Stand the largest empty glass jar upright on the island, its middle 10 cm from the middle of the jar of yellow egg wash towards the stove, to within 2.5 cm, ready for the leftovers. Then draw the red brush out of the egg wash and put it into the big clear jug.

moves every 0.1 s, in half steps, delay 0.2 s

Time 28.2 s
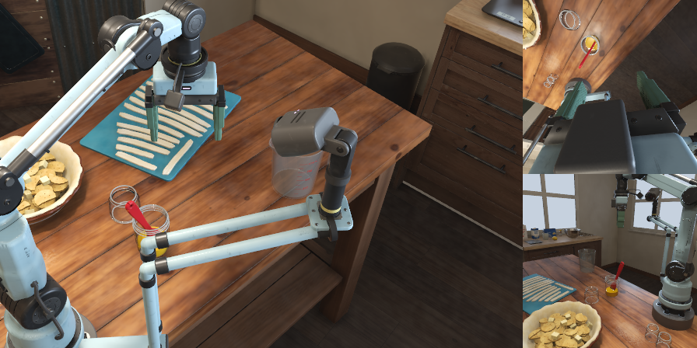C545 R478667437500600501599500510094

hold
R491512505
R479532512503502501500
R464554522503504501500
R453574531504504500500
R445586538505504502500
R444590539505506502500
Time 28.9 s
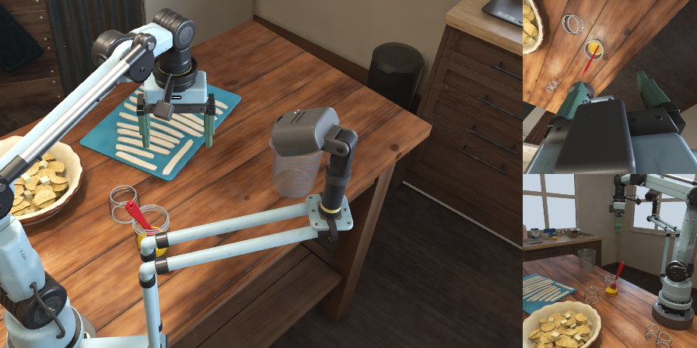C545 R471678441500600503600499508094

R444588539505506502500
R443588537507506501500
R443590537507504501500
R443592537505504502500
R444590539505506502500
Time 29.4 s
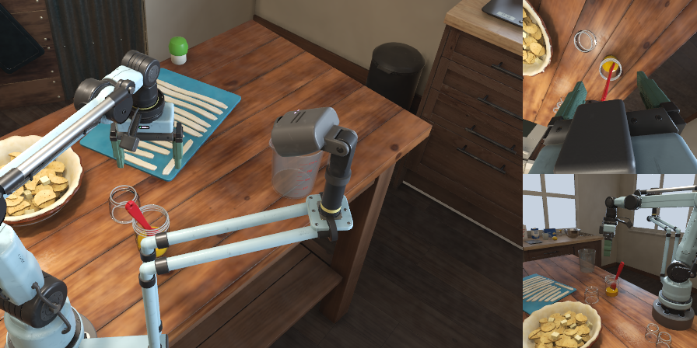C545 R456702451501600508600499503094

R446588539505506502500
R453586538505504502500
R458584535504504500500
R469574527
R485556513503502501500
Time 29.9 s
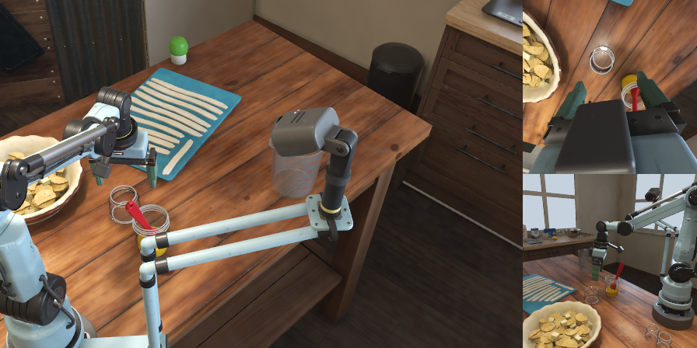C545 R443725461501599512600499499094

R496534505
hold
hold
R500502500
R499520503
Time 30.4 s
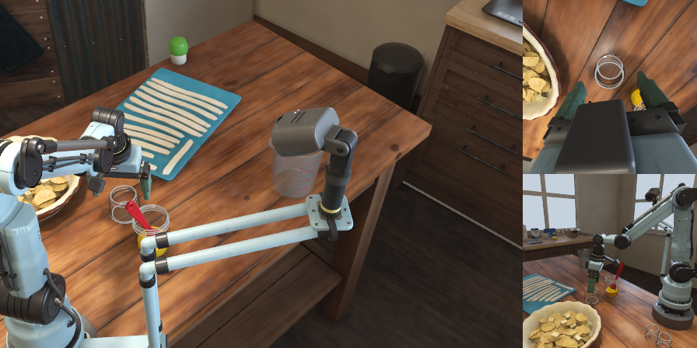C545 R441733463501599514600500498094

R498540505
R497552506
R497554506
R498550505
R499540503
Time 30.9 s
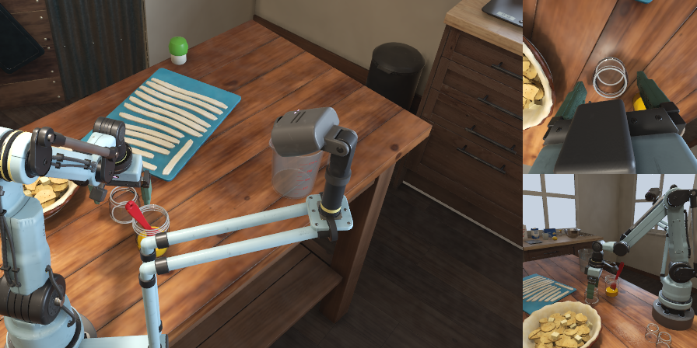C545 R440745464501599514600500498094

R499524503
hold
R500500500
R499500498500500500460
R500500500500500500460
R500500500500500500460
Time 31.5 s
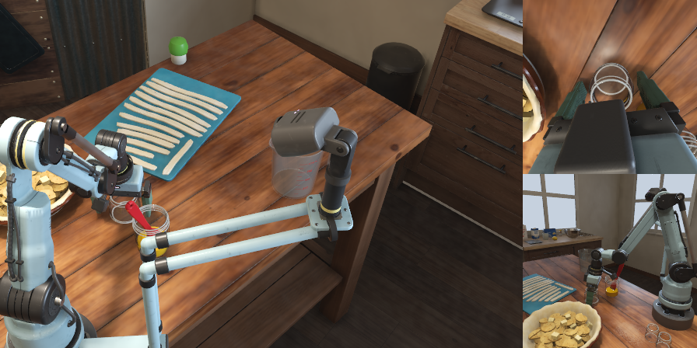C545 R440749465501599514600500498094

hold
hold
R500500500500500500460
R500500500500500500490
R500500500500500500490
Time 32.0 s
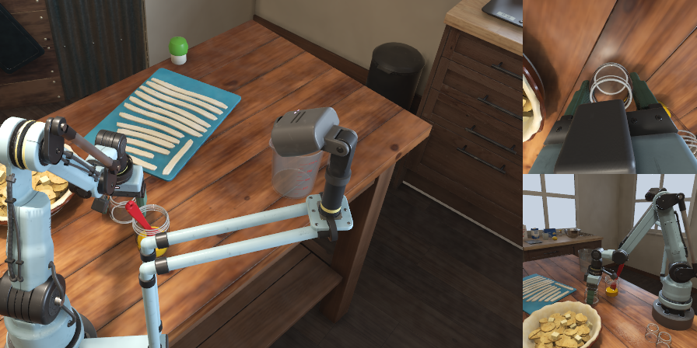C545 R440749465501599514600500498069

R500500500500500500490
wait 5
R503482501
R503464501
R503460501
R500468500
R500482500
hold
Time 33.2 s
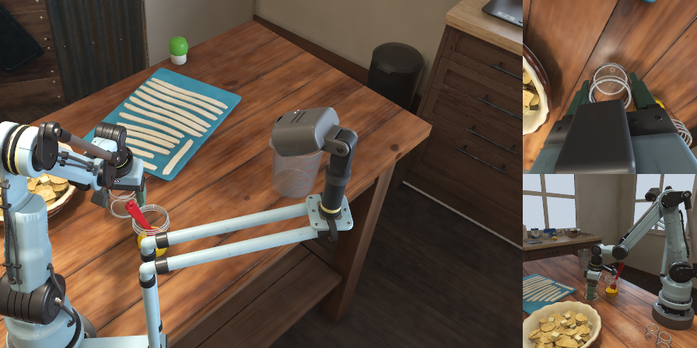C545 R441743465501599513600500498069

hold
hold
R490502487502506499500
R482504471504516500500
R470508455506526499500
R464510445506532499500
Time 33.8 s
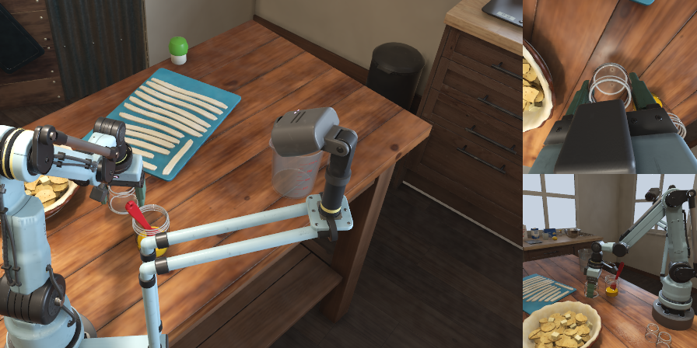C545 R439741463501599514600499495069

R461510439506536499500
R463508438506538499500
R470506439506538499500
R480504436504538500500
R495498434498538501500
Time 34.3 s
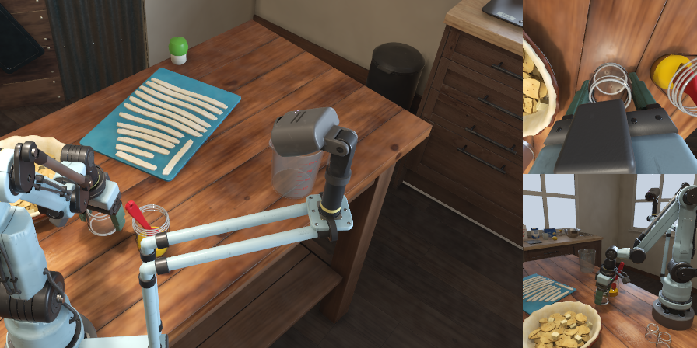C545 R430744448508598519594499465069

R506494430495538503500
R521488428493538504500
R535488432492536507500
R550502454492530507500
R553522477494520506500
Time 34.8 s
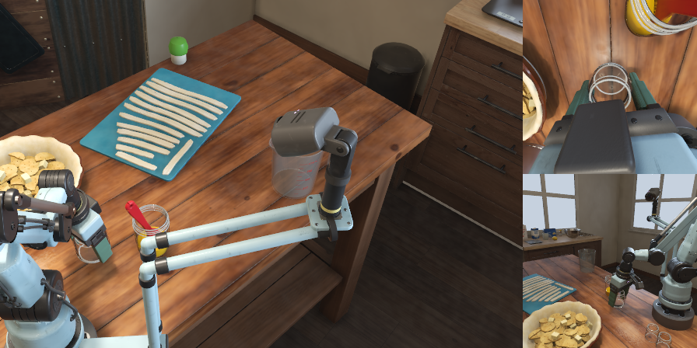C545 R433742429511599512574500433069

R538532494497510502500
R518534504499504498514
R505520504499500498513
R501506502
hold
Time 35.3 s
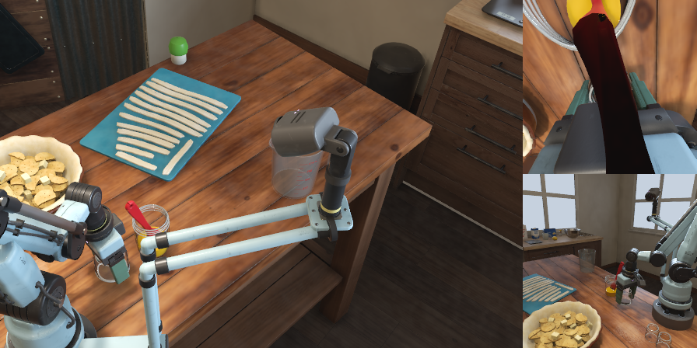C545 R441748426510599509567500426069

hold
hold
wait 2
R494480497
R488460491
R488448486
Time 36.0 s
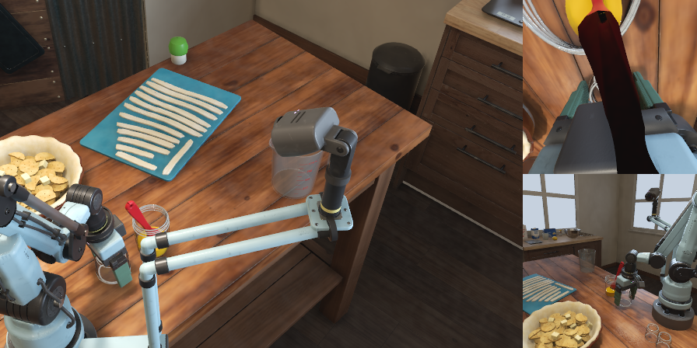C545 R441748426510599508567499426082

R490442487
R493438488
R504424491498496501500
R517408497499494503500
R531402506496492505500
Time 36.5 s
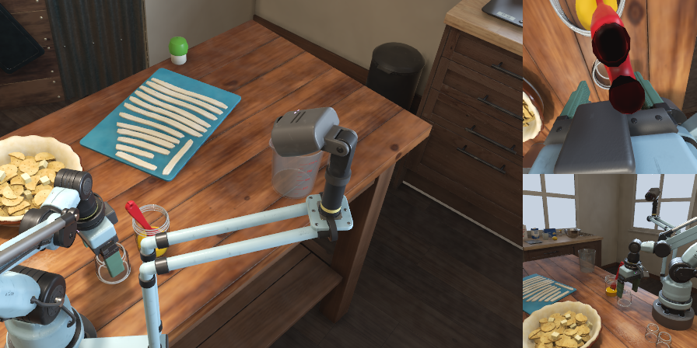C545 R438731423510599508568499427082

R541404511494490506480
R547410517488486511500
R545416523482484517500
R538430527478484517500
R532448528478486517500
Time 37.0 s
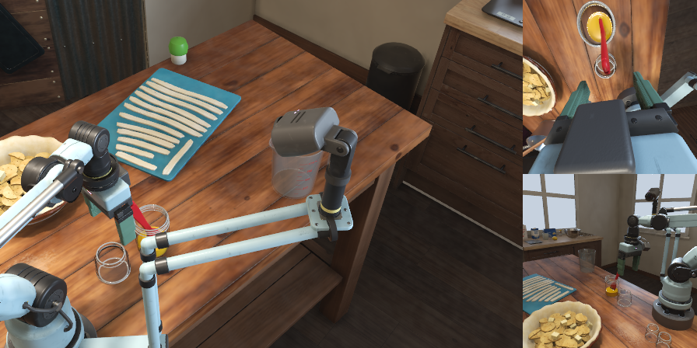C545 R447709425502600502574500433080

R521474520483490514500
R511494512489494509500
R506504506493496504500
hold
R500500500
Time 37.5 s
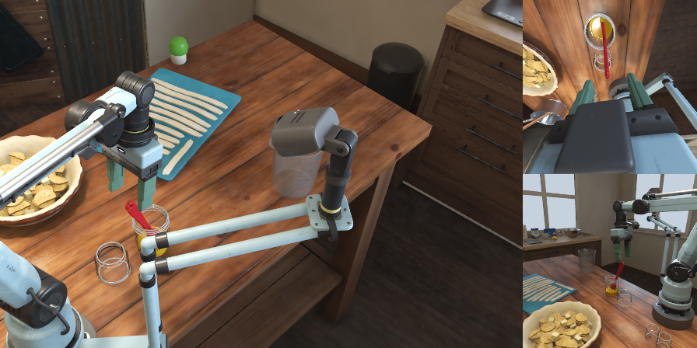C545 R453701431490599486580500441062

hold
hold
hold
R497516499
R495532498
R492544498502502499500
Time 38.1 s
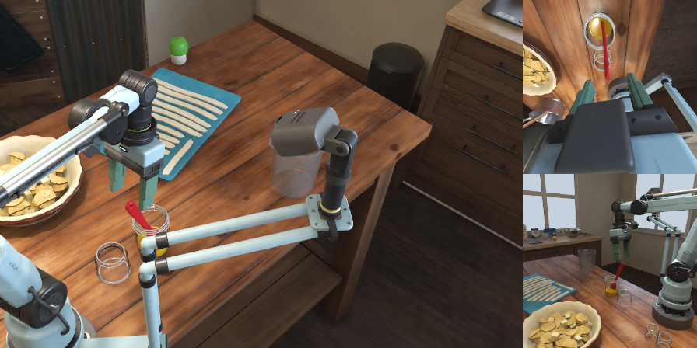C545 R453701431490599486581500441062

R491548496
R493544495
R495532496
R499516498
hold
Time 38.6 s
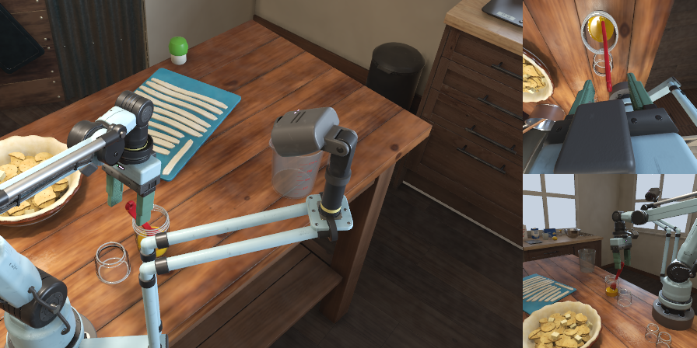C545 R451712430491599487580500440062

hold
R500500500500502500460
R500500500500500500460
R500500500500500500460
hold
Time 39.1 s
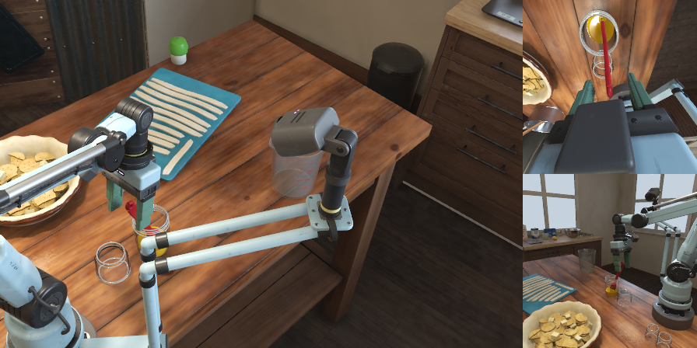C545 R451713429490599487580500440062

hold
R500500500500500500460
R500500500500500500467
hold
hold
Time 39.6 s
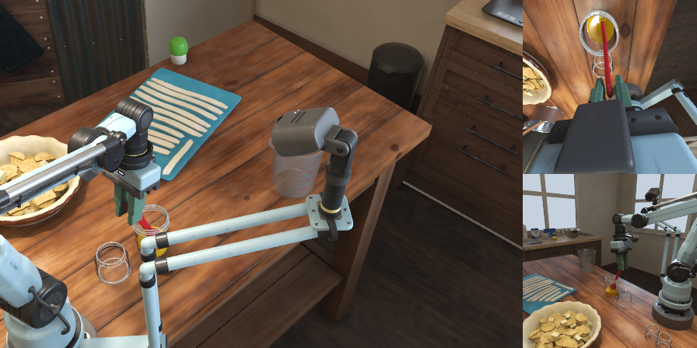C545 R451713430490599487580500440021

hold
hold
hold
R498478497
R495454496
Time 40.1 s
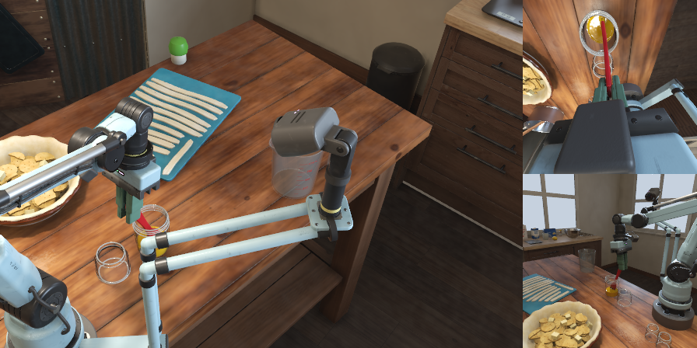C545 R451713429490599487580500440011

R495432496
R494420497498500501500
R493414495
R493418495
R494434497
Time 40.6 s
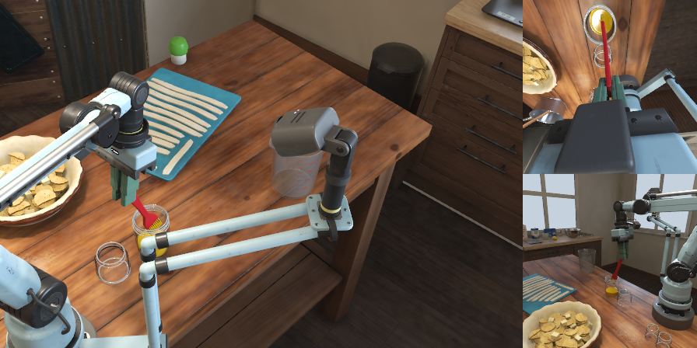C545 R449693428490599486580499440011

R495454498
R497476499
hold
R500500500
hold
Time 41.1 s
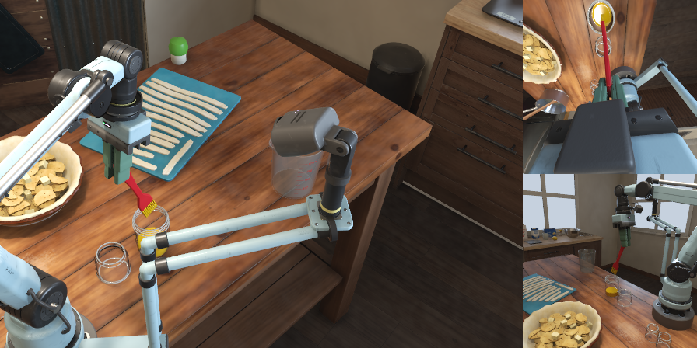C545 R449685428490599486580499440011

R500500500500498500500
R503496498502488499500
R507492496502476499500
R514486497502464499500
R521480497502454499500
